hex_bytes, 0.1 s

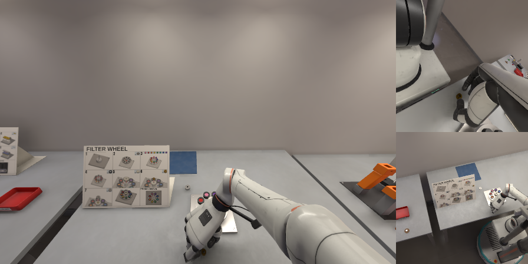R 21 614 229, 0 100 0, -86 0 -51, 14, tips 24 41 155, 24 92 157, 8 62 105, -14 57 94, -30 55 85. Base. Camera 629, 0 47 88, 100 0 0

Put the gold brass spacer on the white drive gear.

801809817800800800E5E800800800800800800800800800800800800800800800800800800
